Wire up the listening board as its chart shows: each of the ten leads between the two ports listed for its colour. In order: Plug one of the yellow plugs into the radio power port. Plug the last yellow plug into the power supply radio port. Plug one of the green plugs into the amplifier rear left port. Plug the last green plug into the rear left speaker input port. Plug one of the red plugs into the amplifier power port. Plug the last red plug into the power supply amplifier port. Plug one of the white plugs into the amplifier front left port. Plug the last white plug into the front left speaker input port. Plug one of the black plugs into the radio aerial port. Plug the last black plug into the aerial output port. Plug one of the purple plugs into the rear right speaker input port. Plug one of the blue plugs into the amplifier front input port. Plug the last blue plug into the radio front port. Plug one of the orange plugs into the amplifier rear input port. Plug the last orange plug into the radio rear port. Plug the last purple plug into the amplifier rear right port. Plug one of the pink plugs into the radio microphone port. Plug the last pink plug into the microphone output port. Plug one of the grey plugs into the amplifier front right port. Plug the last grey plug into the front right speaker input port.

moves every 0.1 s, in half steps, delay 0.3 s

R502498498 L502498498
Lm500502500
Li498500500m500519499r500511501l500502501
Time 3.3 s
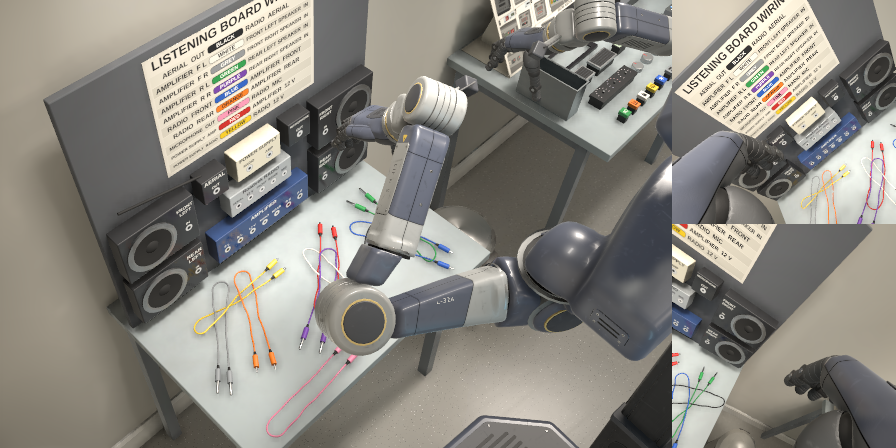C553 R592752527500600500435500576096t515488623i521606624m504606625r487607622l472604602e677730534 L522733454500600500565500424096t515512623i521394624m504394625r487393622l472396602e513724373

Li496500500m500544485r500542494l502524507
Li495500500m501554462r502563467l506554496
Lm502539457r503549448l507560468
Li498500500m502516470r502521458l505537455
Lm501504488l501510466
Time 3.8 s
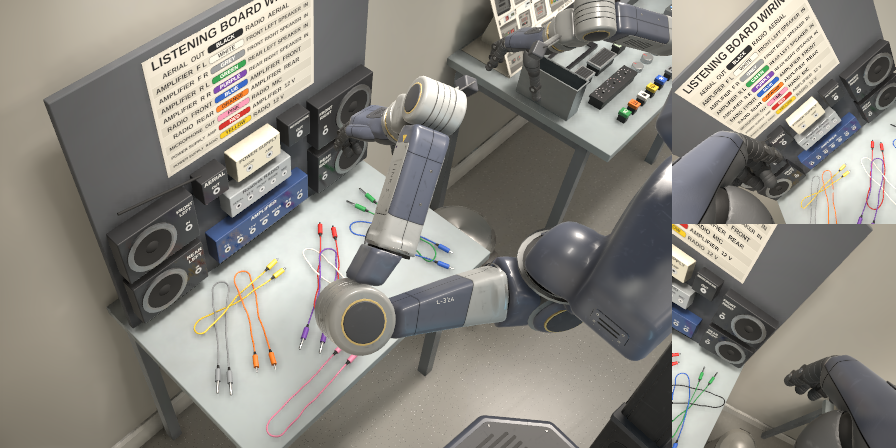C553 R592752527500600500435500576096t515488623i521606624m504606625r487607622l472604602e677730534 L522733454500600500565500424085t515512623i518395624m504430616r487425619l473413608e513724373

Lm500501494
Lm500500496r500500498l500498495
Rm500498500 Lr500500498l500499497
Ri498500500m500481499r500489501l500498501 Lr500500498l501500498
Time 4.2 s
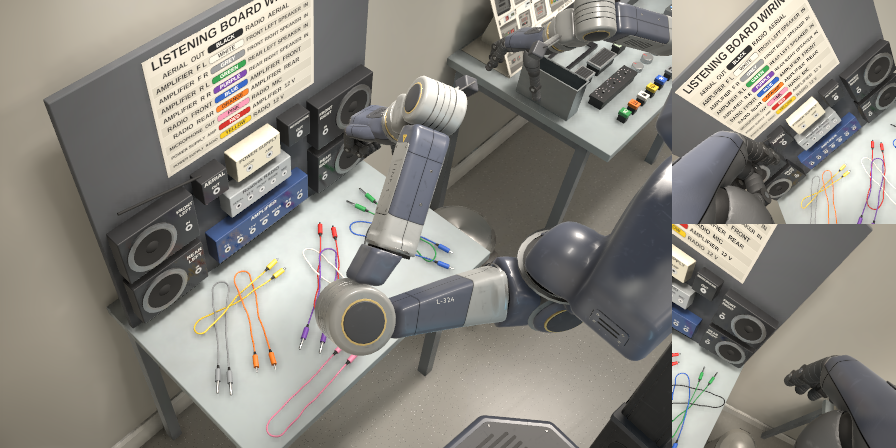C553 R592752527500600500435500576096t515488623i521606624m504606625r487607622l472604602e677730534 L522733454500600500565500424072t515512623i515395624m506457577r490460570l478462563e513724373

Ri496500500m500456485r500458494l502476507 Lr500500498l501500499
Ri495500500m502446462r502437467l506446496
Rm502461457r503451448l507440468
Ri498500500m502484470r502479458l505463455 Lr500499499
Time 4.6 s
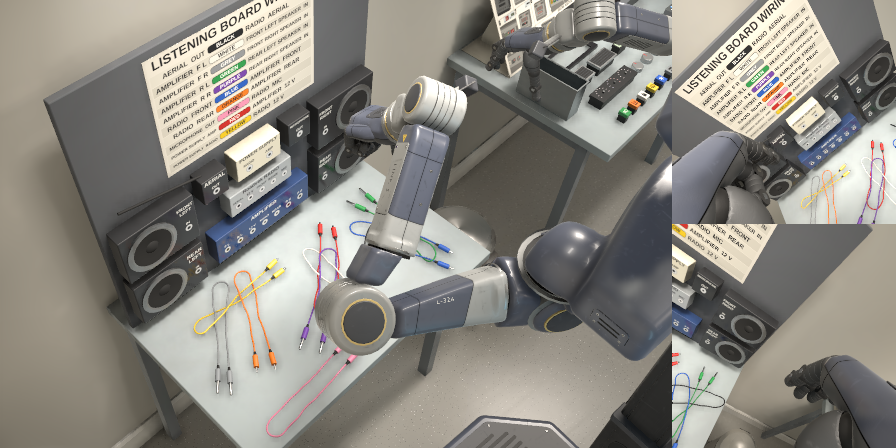C553 R592752527500600500435500576096t515488623i520606624m504593625r487598623l472602604e677730534 L522733454500600500565500424072t515512623i515394624m506456575r490461568l479461560e513724373

Rl501490466
Rm500499494
Rt500501500i500499500m500500496r500501495l500501494 Lt500499500i500501500
R506502501492506503500t500509501i500491501 L502504498501494494500t500491502i500509502e503494492
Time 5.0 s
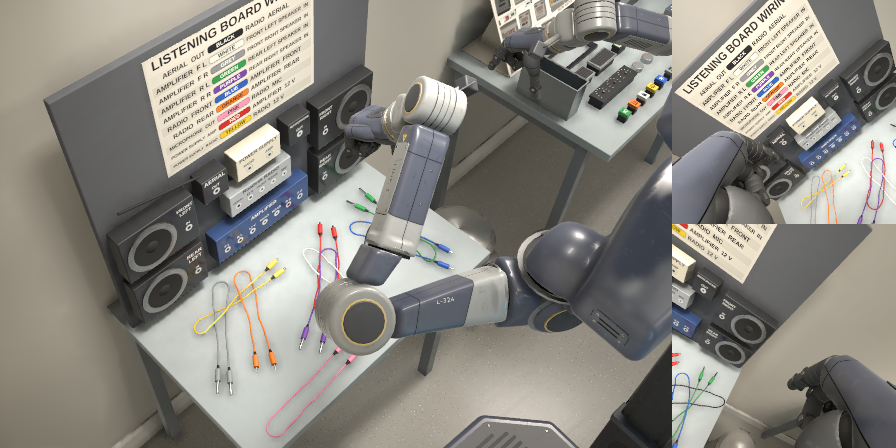C553 R592752527500600500435500576072t515488623i515605624m506544578r490539571l479538566e677730534 L522733454500600500565500424072t515512623i515394624m506456575r490460567l479461560e513724373

R512506503483516506500t500514501i500488501l501501498 L500512498504484481500t500488501i500512501e506492485
R515508504475524509500t500514499i500485495 L500516498505476473500t500487499i500515496e506496481
R517508504473526511500t500512493i500486489 L498518496507474473500t500489495i500512492e506502481
R517506506475526511500t500513485i500487483 L498518496507476473500t500489488i501513483e508500479
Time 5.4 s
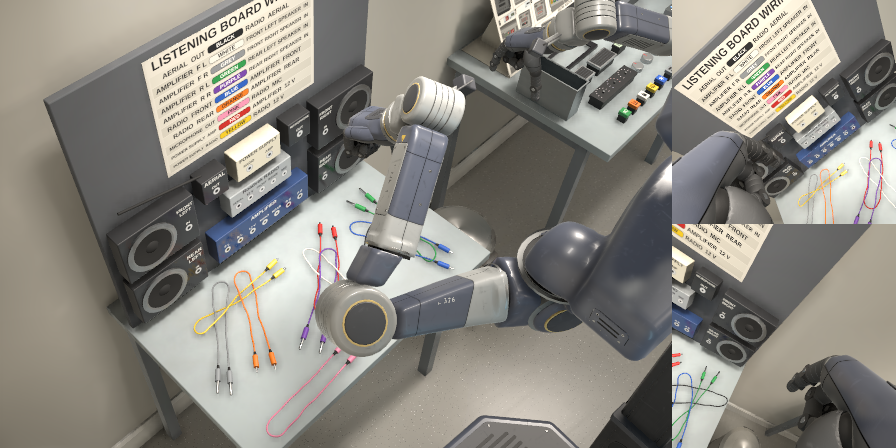C553 R593753527498600494439504579058t515497624i515596625m506544575r490540566l479539560e678732534 L522734454506600501569496428060t515504625i515403625m506456575r490460567l479461560e514723371

R515506504475524509500t501510485i501489488 L498518496507476471500t501488485i501511487e508500481
R515508504473524509500t501511489i501490494 L498518496505474471500t501490488i501510492
R515508504473524511500t501511495i501490499 L498518496505474473500t501487493i501510498
R515508504473524509500t501509498i501495500 L500518498507476473500t500491497i500505499
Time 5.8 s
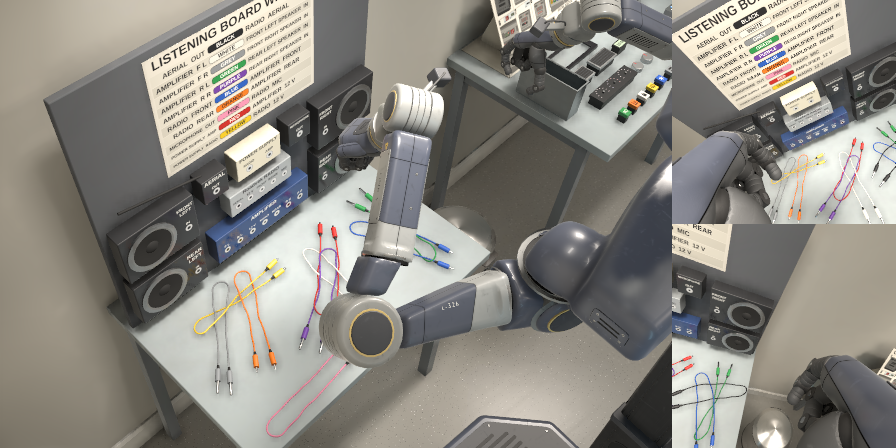C553 R595754528488597478453515587033t516513614i516579610m506544575r490540566l479539560e681737534 L522738454524597508579485440036t516490616i516421612m506456575r490460567l479461560e515723367

R517508504473524509500t500502500i500496500 L500518498507476473500t500496499i500505500
R517506504475526509500e521524491 L498518496505476473500i500503500
R517508504475526509500t500499500i500498500e529506488 L498516496505476473500
R515508504473524509500t500503500e533504488 L500516496505476473500t500497500
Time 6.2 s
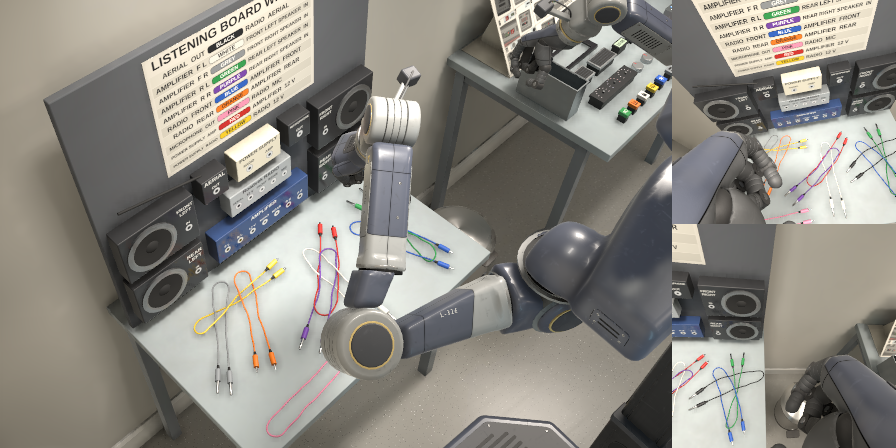C553 R597756529476589461468530590017t517524606i517569608m506544574r490540566l479539560e685743532 L522742454542589518584470455018t517476606i517431607m506456575r490460567l479461560e516727364

R515508504473524511500t500504500e527516487 L500518498507476473500t501496500
R515508504475524511500t500501500i500498500 L498518498507474473500t500499499i500502499m500500499r500500499
R515506504475524511500t501502499i501495499m500500498r500500498l500500499 L498518498505474471500t501497498i501505498m500500497r500500497l500500498
R515506504473524509500t500500499i500499500m500500499r500499500l500499500 L500518496505476471500t500500499i500501500m500500499r500500499l500500499
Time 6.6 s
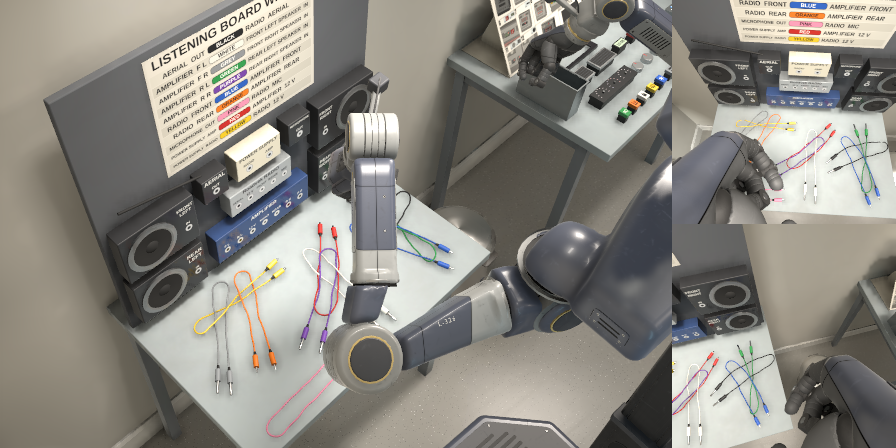C553 R600758530461578450482546587015t517525606i517567608m506544574r490540566l479539560e691746530 L522745454554578531583454469016t517475607i517433608m506456575r490460567l479461560e516733362

R515508504473524509500t500501500i500501500m500500501r500500501l500500501 L500518496505476473500t500497500i500502500r500500499l500500499
R514508502475524509500m500500501r500500501l500500501 L498518496505476473500t500500501i499498501m500500502r500500501l500500501e510526485
R514506502475526509500 L500518498507476473500t500500501i500498501r500500501
R514506502473526509500 L500516496507474473500
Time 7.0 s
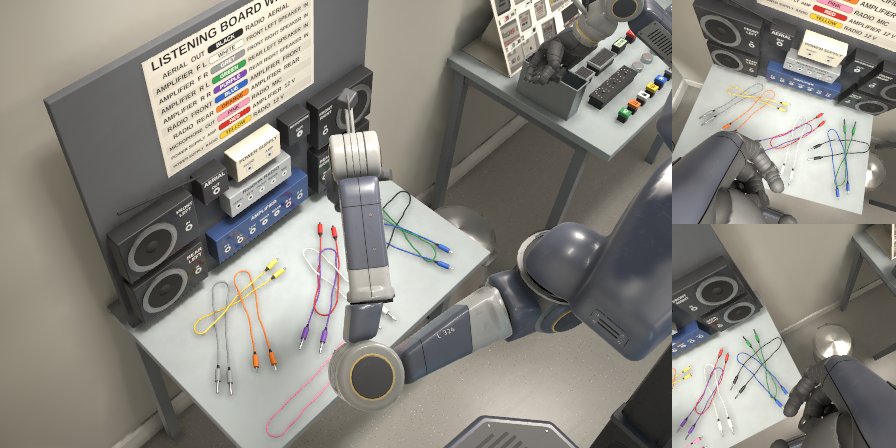C553 R602759531446563445493562578012t517527606i518565607m506544573r490540566l479539559e695753526 L522749454563564545576438482012t517473605i518436607m506456573r490460565l479461558e518740360

R514508502473524511500 L500516496505474473500
R515508504475524511500 L498518498505476473500
R515508504475524509500e515526476 L498518498507476473500
R514508502473524509500e515524476 L500518498507476473500
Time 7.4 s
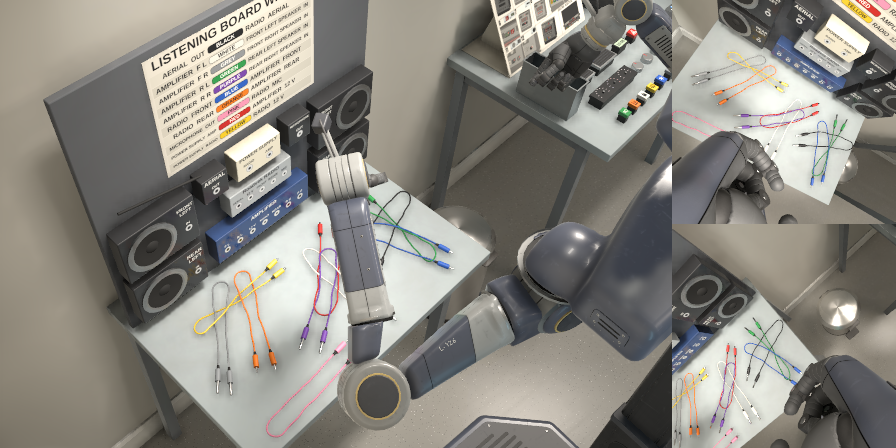C553 R604760532431548445502577564012t517527606i518566608m506544574r490540566l479539560e698760522 L521752455564548560564424492012t517472606i518434608m506456574r490460566l479461559e521747356

R514506502473524509500 L500518496505476473500
R514506502475524511500 L500516498505476471500
R514506502475524511500 L500516498505476471500e520542498
R515508504473524509500 L500518498505476473500
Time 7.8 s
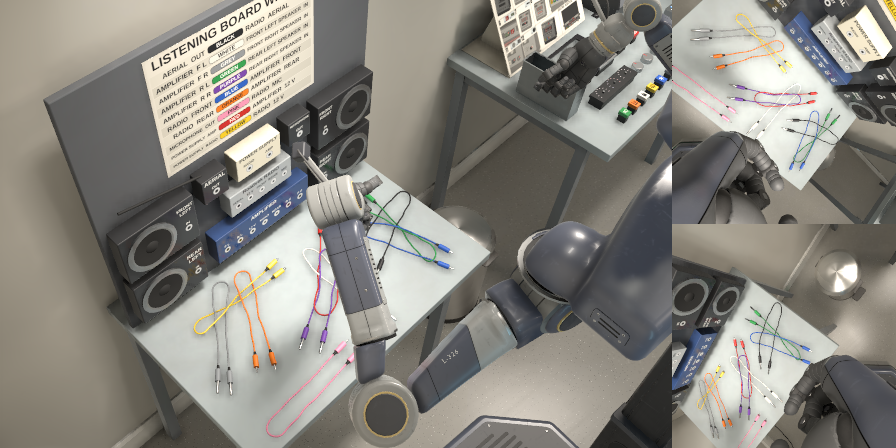C553 R606761533418532452506588547012t517527606i518566608m506544574r490540566l479539560e702767517 L520756455560532574548412499012t517472606i518434608m506456574r490460566l479461559e524755353

R515508504473524509500 L498518498505474473500
R515508504475524509500 L498518498507474473500
R514506502475524509500 L500516498507476473500
R514506502473526511500 L500516496505476473500
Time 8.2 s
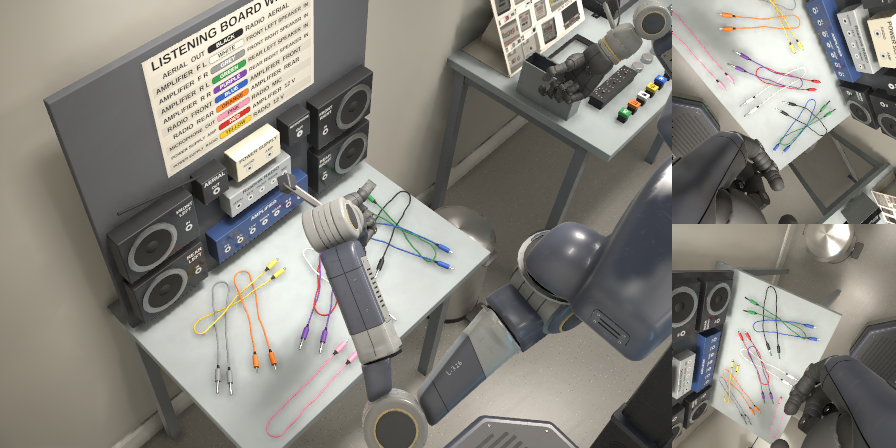C553 R609762535409516463506596527012t517527606i518566608m506544574r490540566l479539560e704774510 L519759456550517585528404502012t517472606i518434608m506456574r490460566l479461559e529763352

R512506503473526511500 L500518496505476473500
R510504503481518506500 L500512498504482479500
hold
hold
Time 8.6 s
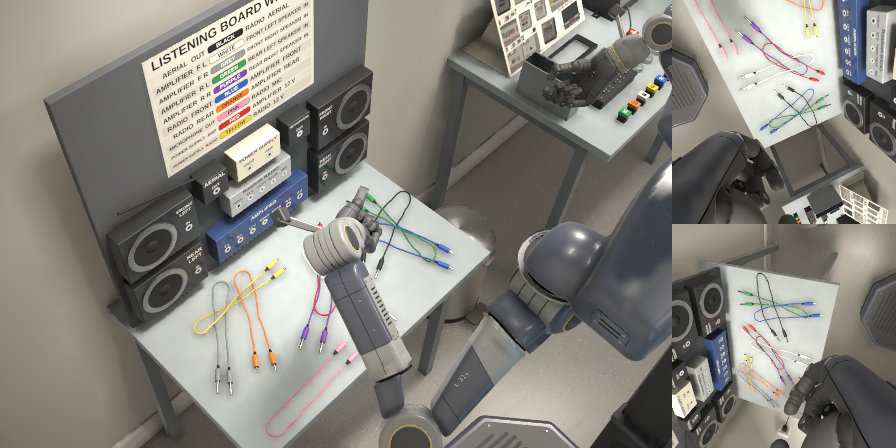C553 R611764537402502482501600503012t517527606i518566608m506544574r490540566l479539560e705783501 L518763456533502594504400501012t517472606i518434608m506456574r490460566l479461559e537773350

R500500498 L500500500500500500500
hold
hold
L503498496
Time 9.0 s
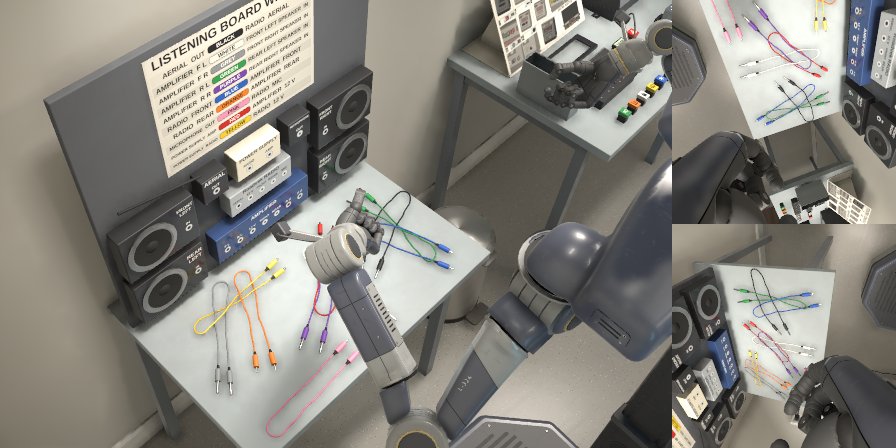C553 R612764537401500485500600500012t517527606i518566608m506544574r490540566l479539560e705783500 L518764456530500595500400500012t517472606i518434608m506456574r490460566l479461559e538774350

R503498496 L505498495
R503498496
hold
L502498498
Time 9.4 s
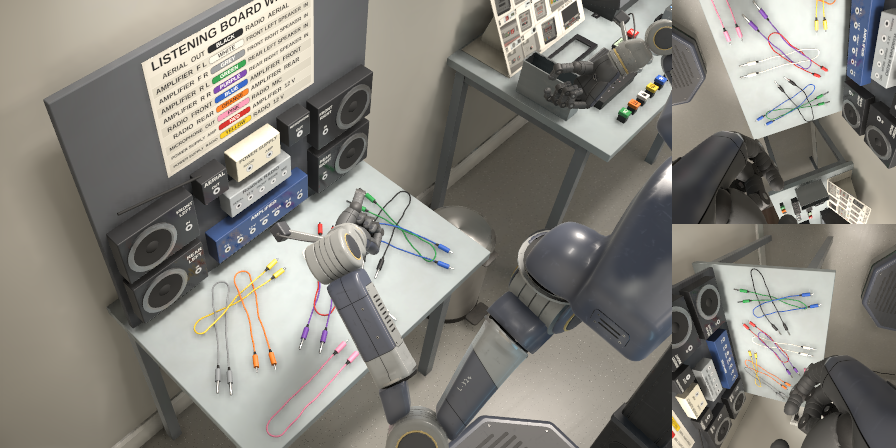C553 R612764537401500485500600500012t517527606i518566608m506544574r490540566l479539560e705783500 L518764456530500595500400500012t517472606i518434608m506456574r490460566l479461559e539775350

hold
B501501500
B506505502
B515512505
B526521508
R488500499500500500500 B535529510
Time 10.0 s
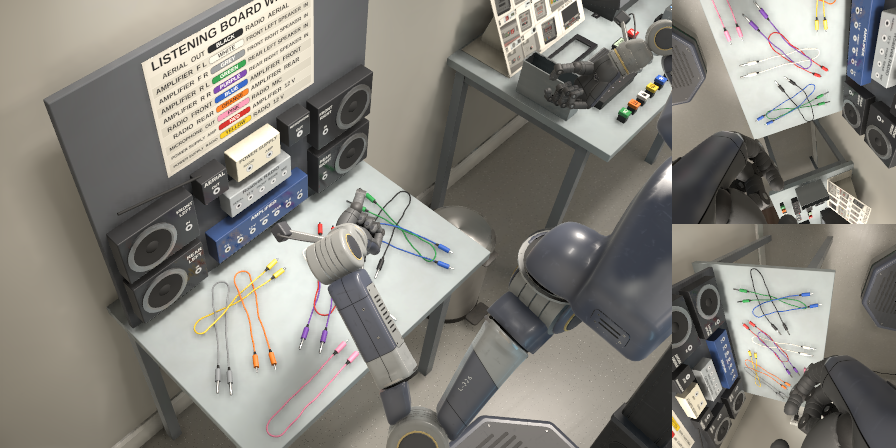C553 R612764537401500485500600500012t517527606i518566608m506544574r490540566l479539560e704783500 L518764456530500595500400500012t517472606i518434608m506456574r490460566l479461559e538775350

B542534513
B546538514
B548540515
B547539514
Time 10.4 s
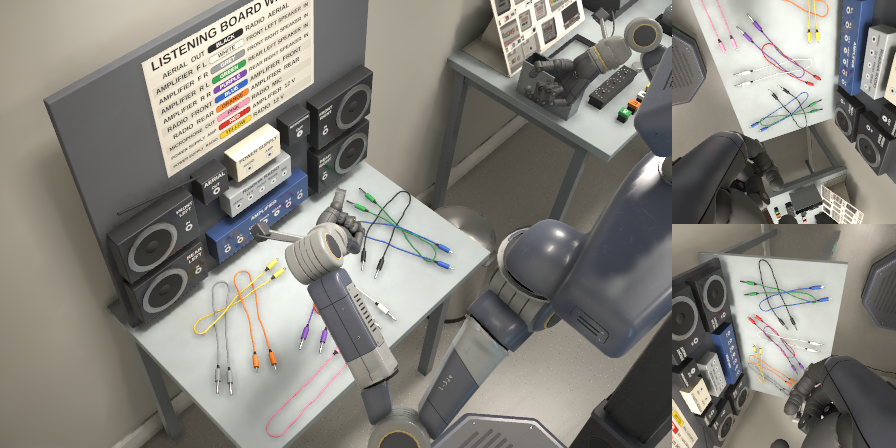C553 R598763538402500482500600500012t517527606i518566608m506544574r490540566l479539560e689783504 L506763455528500596501400500012t517472606i518434608m506456574r490460566l479461559e527775350

B544536514
R508498497 B539532512
B532526510
B523518507
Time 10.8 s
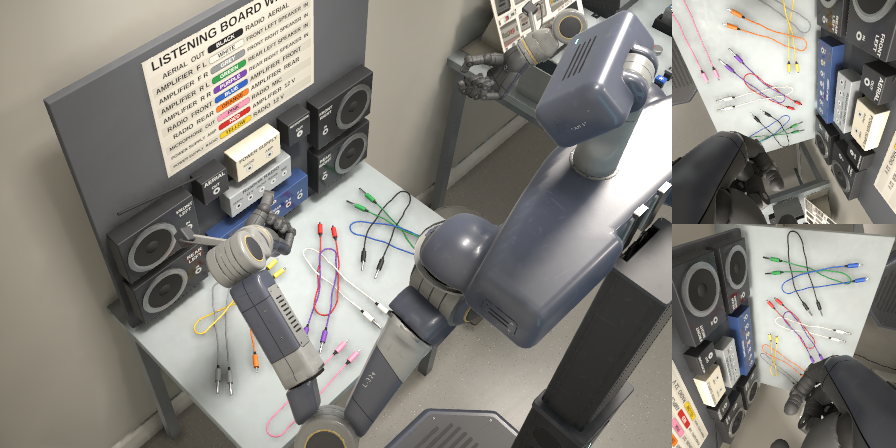C553 R563764541402500478500600500012t517527606i518566608m506544574r490540566l479539560e659784510 L475764454523500597500400500012t517472606i518434608m506456574r490460566l479461559e503775349

B512510504
hold
hold
hold
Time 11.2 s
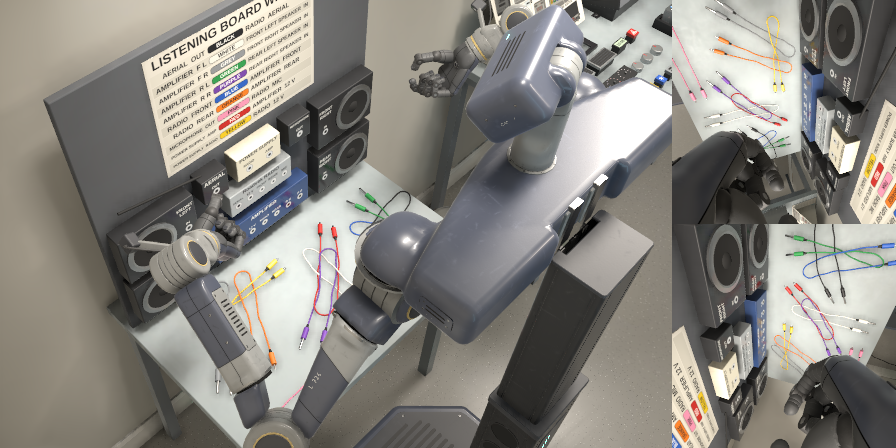C553 R539764541403500475500600500012t517527606i518566608m506544574r490540566l479539560e636784514 L454764451520500598499400500012t517472606i518434608m506456574r490460566l479461559e486775348

hold
hold
hold
hold
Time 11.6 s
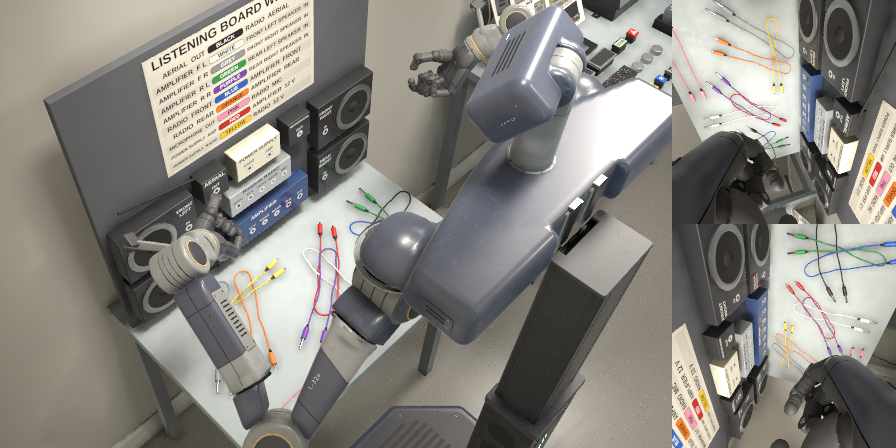C553 R542763541403499475499600500012t517527606i518566608m506544574r490540566l479539560e637784514 L456763451520500598500400500012t517472606i518434608m506456574r490460566l479461559e486775348

hold
hold
hold
R502502500 L502502500
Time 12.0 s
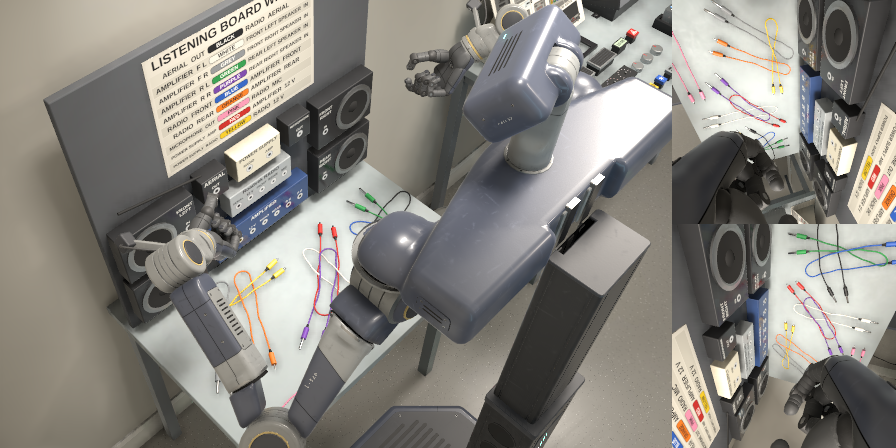C553 R540764542403500475500600500012t517527606i518566608m506544574r490540566l479539560e636784514 L454764452520500598500400500012t517472606i518434608m506456574r490460566l479461559e486775348

R498508500e498508502 L498510500e498508502
R498518498e500518502 L500518500e498518500
R502528498e500530502 L502528498e498530500
R504536498e500538500 L504536498e498538500
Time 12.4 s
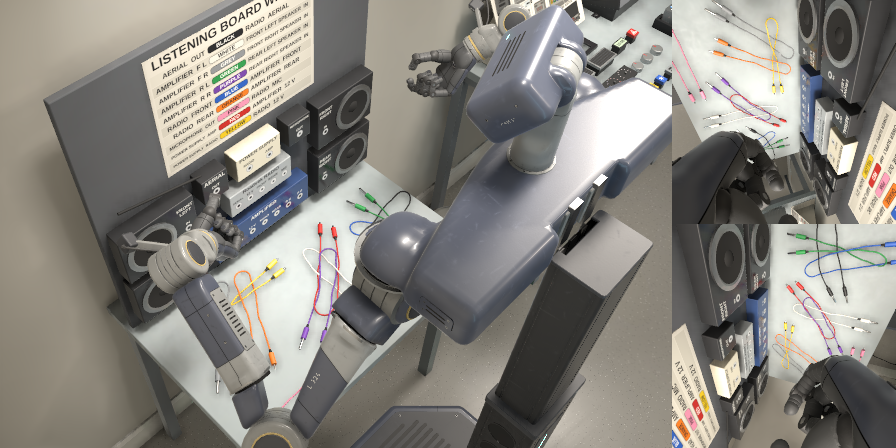C553 R541764541403500475500600500012t517527606i518566608m506544574r490540566l479539560e636784514 L455764451520500598500400500012t517472606i518434608m506456574r490460566l479461559e486775348

R504546498e498544498 L502544498e502544502
R502550498e497548494 L502550498e504548502
R502548500e498546496 L502550498e504546502
R502544500e500542500 L502542498e500542500
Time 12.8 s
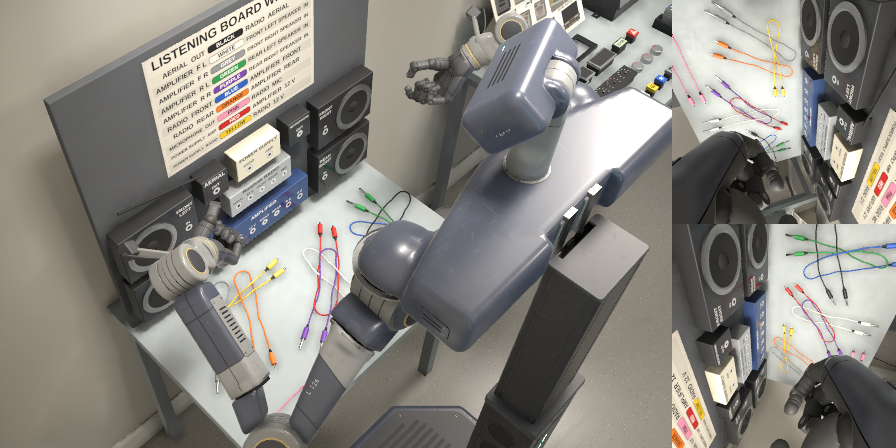C553 R540770541403500475500600500012t517527606i518566608m506544574r490540566l479539560e636790514 L455770452520500598500400500012t517472606i518434608m506456574r490460566l479461559e486781348

R502540498e500540502 L502538498e498540500
R502540498e500540502 L502540498e498540500
R502538498e500540502 L502538500e498540500
R502540500e500540502 L502538500e498540500
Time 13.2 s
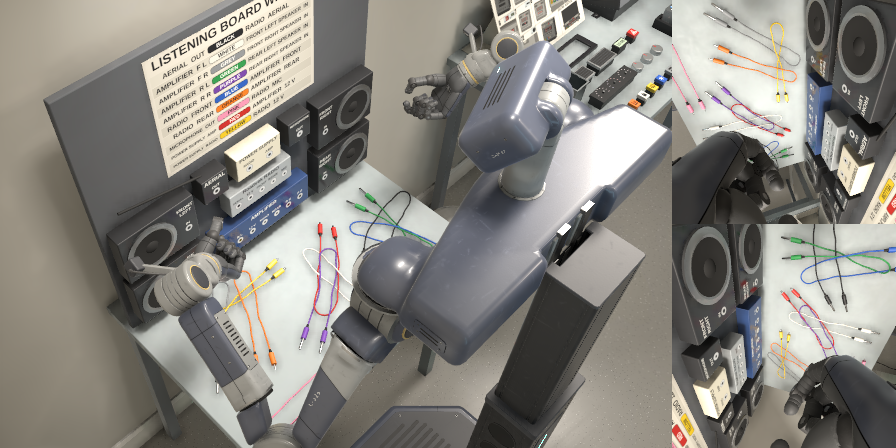C553 R540781541403500475500600500012t517527606i518566608m506544574r490540566l479539560e636800513 L455781451520500598500400500012t517472606i518434608m506456574r490460566l479461559e487791348

R502540500e500540500 L502540498e498542500
R502538498e500540502 L502540498e498540500
R502538498e500540502 L502540498e498540500
R502540498e498542502 L502540498e498540500
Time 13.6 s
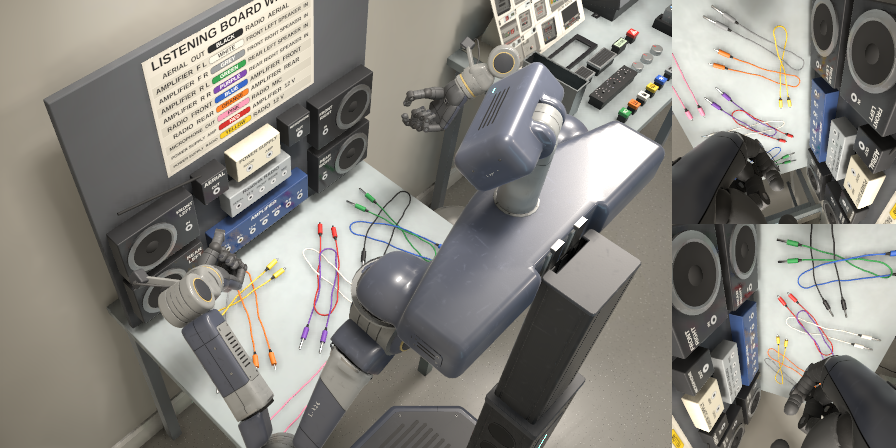C553 R540790541403500475500600500012t517527606i518566608m506544574r490540566l479539560e636809513 L455790452520500598500400500012t517472606i518434608m506456574r490460566l479461559e487800348

R502544498e498544500 L502542498e500544502
R502542500e500542500 L502540500e498542502
R502540500e500540500 L502540500e498540502
R502538498e500540500 L502540500e498540500
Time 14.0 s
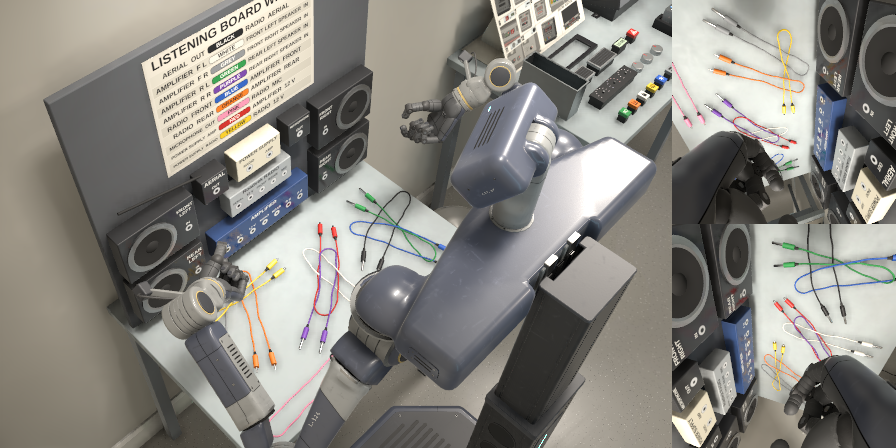C553 R540799541403500475500600500012t517527606i518566608m506544574r490540566l479539560e636818513 L455799451520500598500400500012t517472606i518434608m506456574r490460566l479461559e487809348

R502538498e500540502 L502540498e498540500
R502540498e500540502 L502540498e498540500
R502538500e500538504 L502536498e496538500
R502528500e501534508 L502528498e492534499
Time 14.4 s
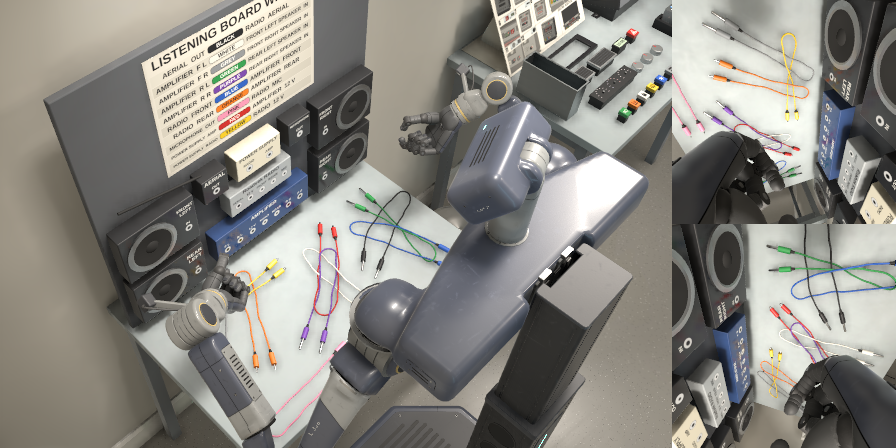C553 R540808541403500475500600500012t517527606i518566608m506544574r490540566l479539560e636827513 L455808452520500598500400500012t517472606i518434608m506456574r490460566l479461559e487818348

R502516498e501522508 L502518500e494522501
R502506498e500510502
hold
L502500498
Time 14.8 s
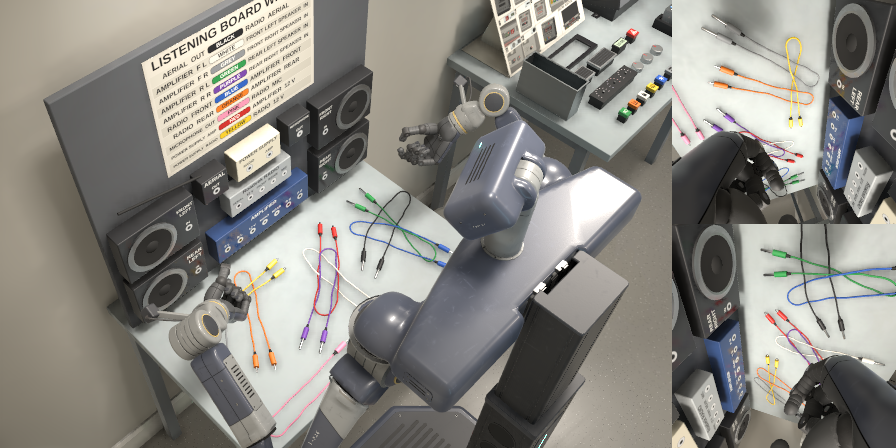C553 R540816542403500475500600500012t517527606i518566608m506544574r490540566l479539560e636836514 L455816451520500598500400500012t517472606i518434608m506456574r490460566l479461559e486827348

hold
hold
L506518513499510512500
L510536529499520524500
L510542537497524529500
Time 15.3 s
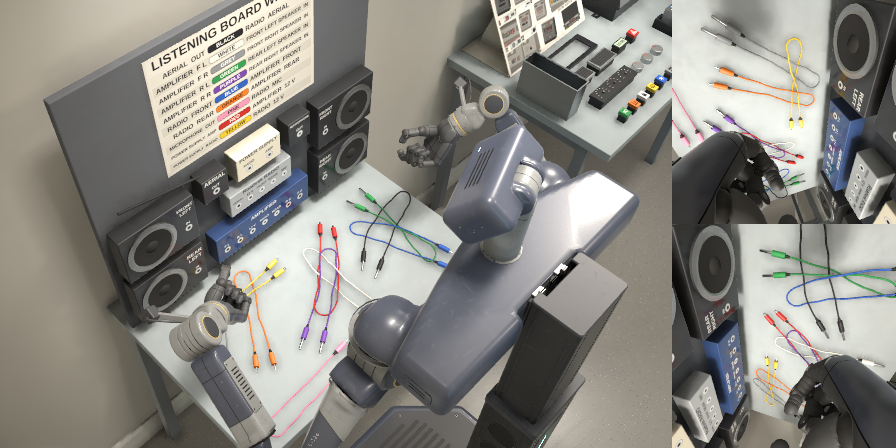C553 R541817541403500475500600500012t517527606i518566608m506544574r490540566l479539560e636837514 L455817451520500598500400500012t517472606i518434608m506456574r490460566l479461559e486828348

L510540535497524529500
L510540533497522529500
R502500498 L510540533497522529500
L510540535497522529500
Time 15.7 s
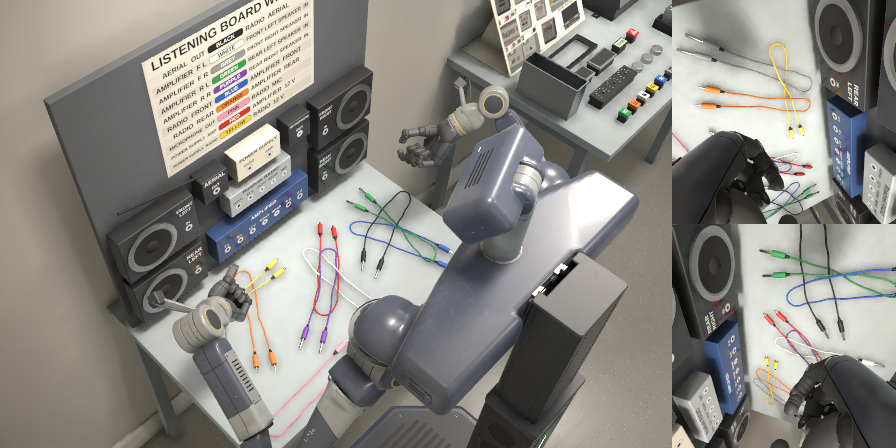C553 R540817541403500475500600500012t517527606i518566608m506544574r490540566l479539560e636837514 L457825458534506594517401500012t517472606i518434608m506456574r490460566l479461559e484830352

L510540535497522529500e480496520
L510540535497524529500
L510540535497524529500
L512540535497522527500
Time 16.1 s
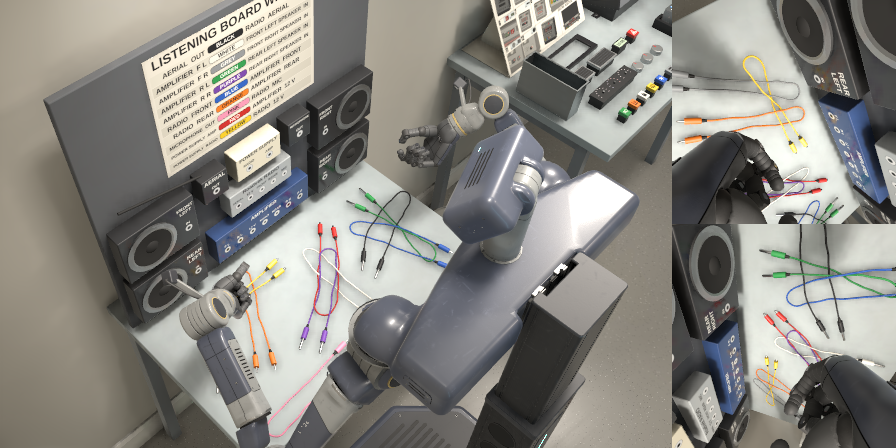C553 R540817541403500475500600500012t517527606i518566608m506544574r490540566l479539560e636837514 L459834465547517587537407497012t517472606i518434608m506456574r490460566l479461559e481831357

L510540535497522527500
L510540533497522529500
L510540533497522529500
L510540535497522529500e481494528
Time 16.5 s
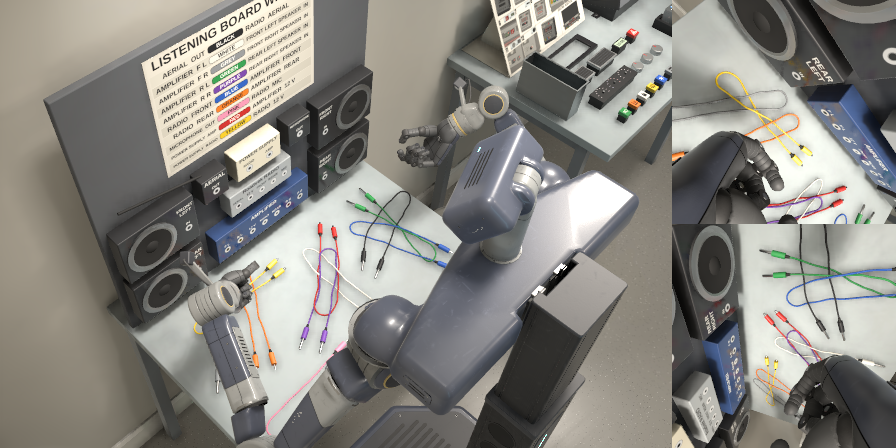C553 R540817541403500475500600500012t517527606i518566608m506544574r490540566l479539560e636837514 L462844473557529576555417491012t517472606i518434608m506456574r490460566l479461559e477831362

L510540535497522529500e479492529
L510538535497522529500
L510538535497522529500
L510540535497522529500
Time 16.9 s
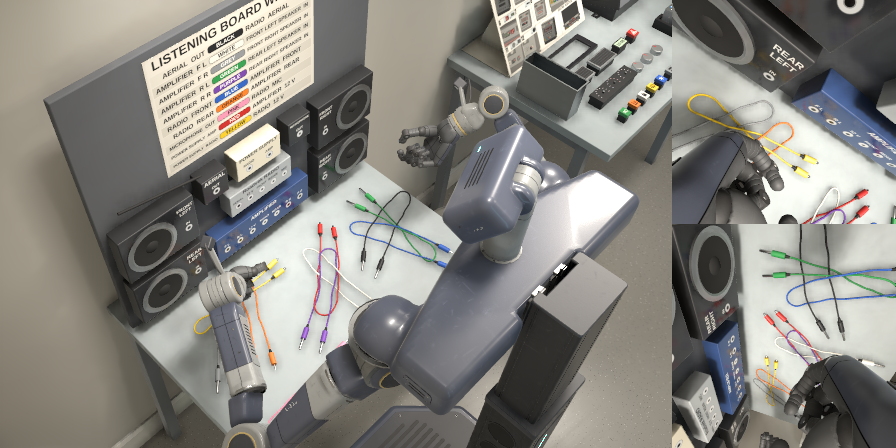C553 R540817541403500475500600500012t517527606i518566608m506544574r490540566l479539560e636837514 L464853481562544565569430481012t517472606i518434608m506456574r490460566l479461559e474831368

L510540535497524529500
L510540535499524528500
L508540533499522528500
L510540533497522529500e488492538
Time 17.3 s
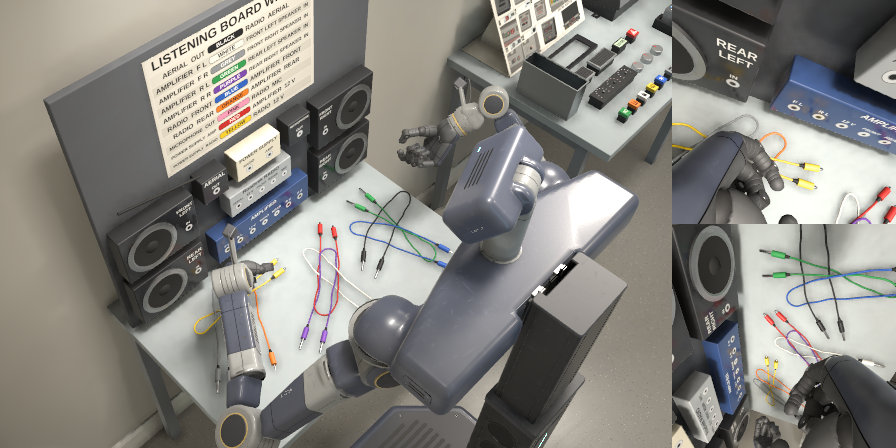C553 R541817541403500475500600500012t517527606i518566608m506544574r490540566l479539560e636837514 L466864489561560551579447468012t517472606i518434608m506456574r490460566l479461559e469830377

L510540533497522529500e487490540
L510540533497522529500
L510542533499522528500
L508546529499520524500
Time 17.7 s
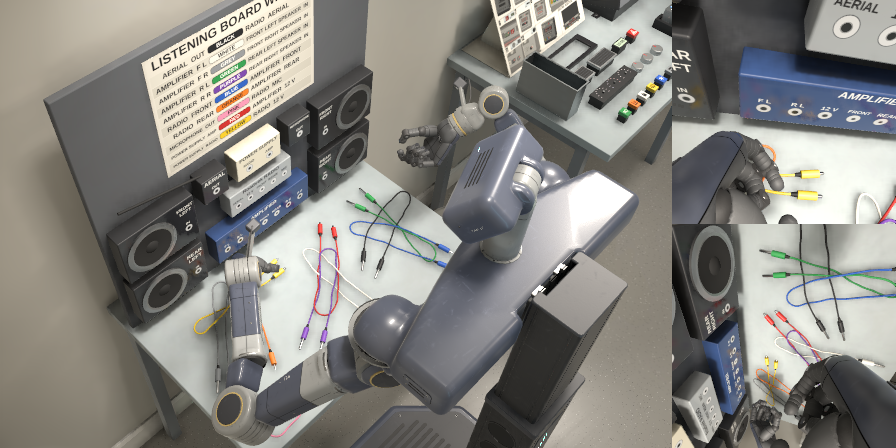C553 R541817541403500475500600500012t517527606i518566608m506544574r490540566l479539560e636837514 L467874497555574539581464454012t517472606i518434608m506456574r490460566l479461559e467829385

L507546523498516520500
L505528511499508512500
L502508502
hold
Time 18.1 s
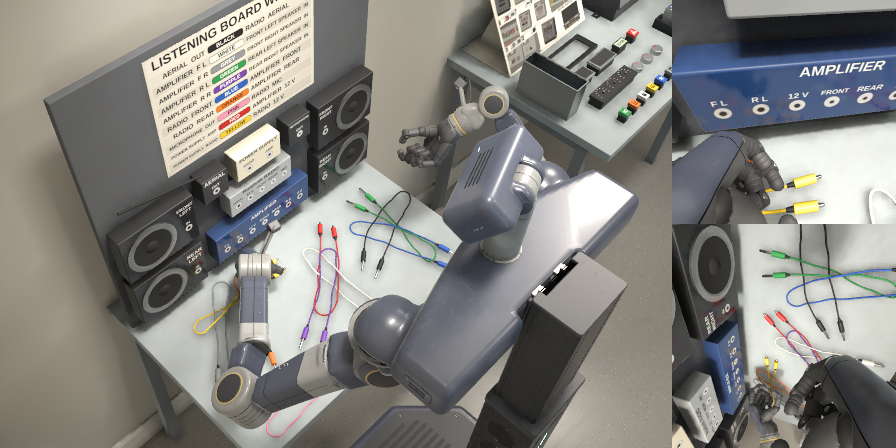C553 R541817542403500475500600500012t517527606i518566608m506544574r490540566l479539560e636837514 L468883503547583531579476443012t517472606i518434608m506456574r490460566l479461559e466829391

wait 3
L500500500
hold
L500498498
hold
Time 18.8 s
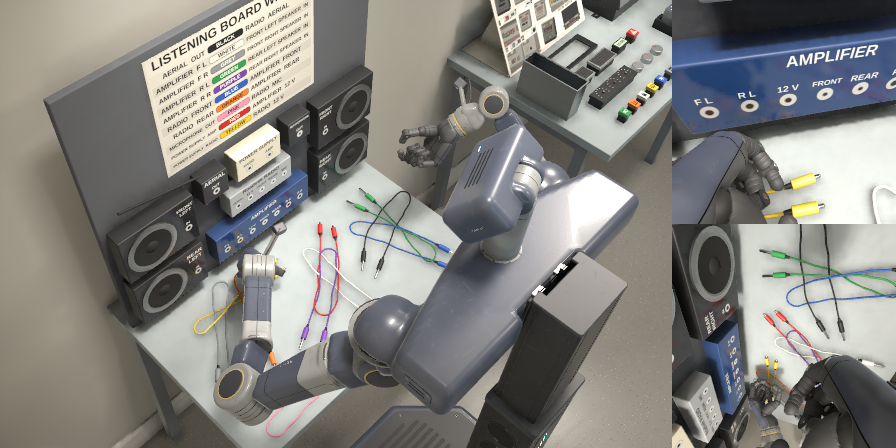C553 R541817542403500475500600500012t517527606i518566608m506544574r490540566l479539560e636837514 L469885504545584530578479441012t517472606i518434608m506456574r490460566l479461559e467830394

hold
L496518521e499496526
L493538541e502498550
L493542541
L496538531
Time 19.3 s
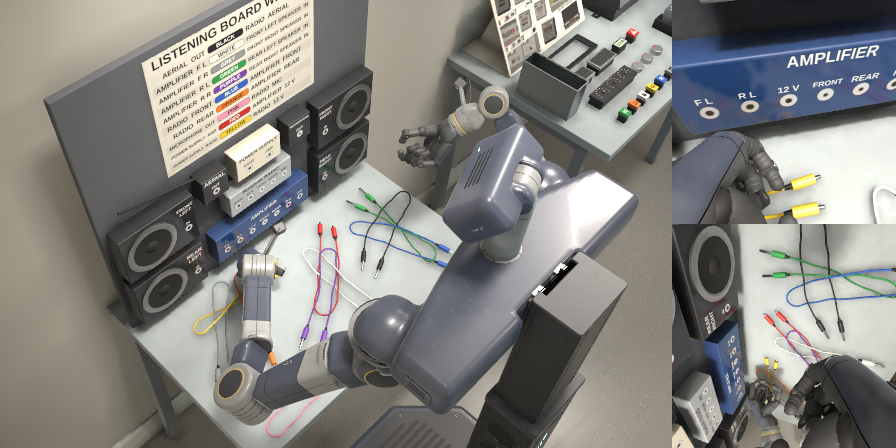C553 R541817541403500475500600500012t517527606i518566608m506544574r490540566l479539560e636837514 L468886504545584530578479442012t517472606i518434608m506456574r490460566l479461559e467830394

L498532518
L501528506
L500522500
L500514500
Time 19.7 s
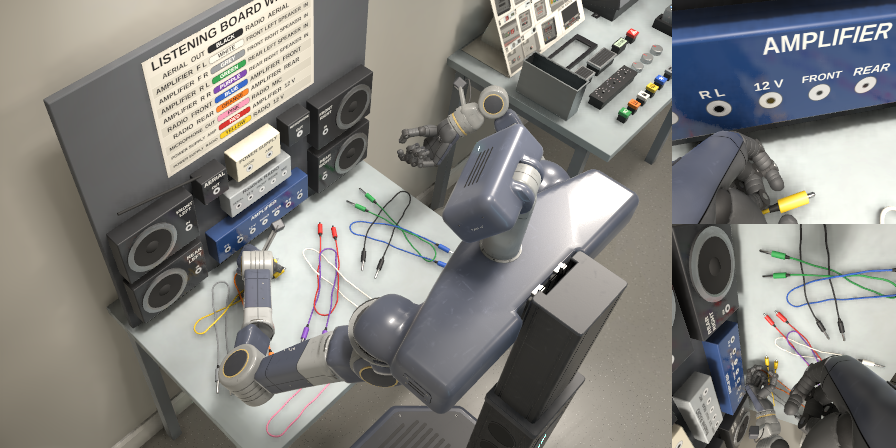C553 R540817542403500475500600500012t517527606i518566608m506544574r490540566l479539560e636837514 L467895513545584529578479441012t517472606i518434608m506456574r490460566l479461559e468831403

L500508498
hold
hold
hold
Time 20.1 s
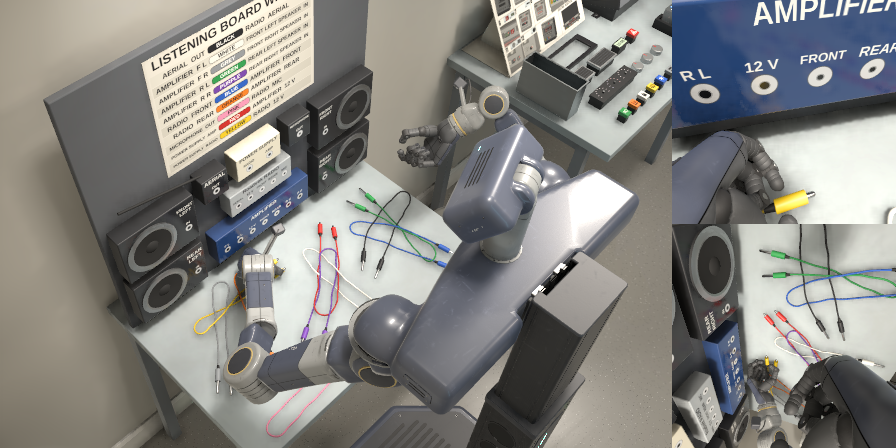C553 R541817542403500475500600500012t517527606i518566608m506544574r490540566l479539560e636837514 L467899513545584530578479441012t517472606i518434608m506456574r490460566l479461559e470832406

Lt500499500i500502500
L502502498t500495500i500505500
hold
Li501505500
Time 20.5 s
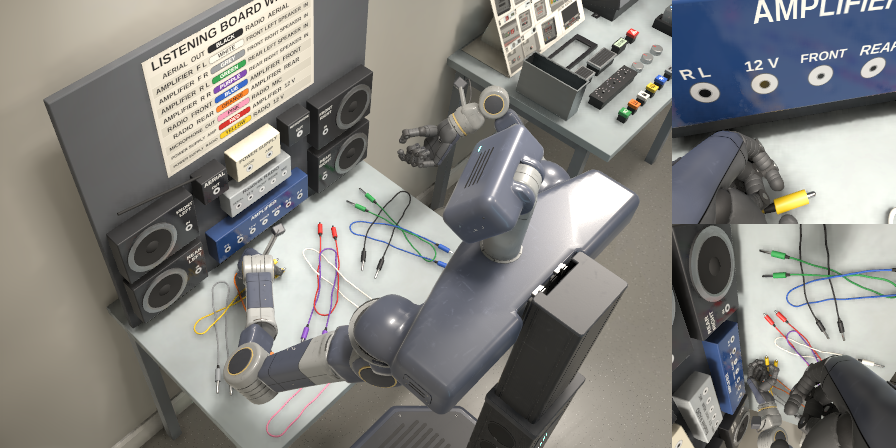C553 R541817542403500475500600500012t517527606i518566608m506544574r490540566l479539560e636837514 L467899513545584530578479441012t517472606i518434608m506456574r490460566l479461559e470832406

Li501505500
L500502498t499499500i500505500
Lt499498500i500505500
Lt499497500i500505500
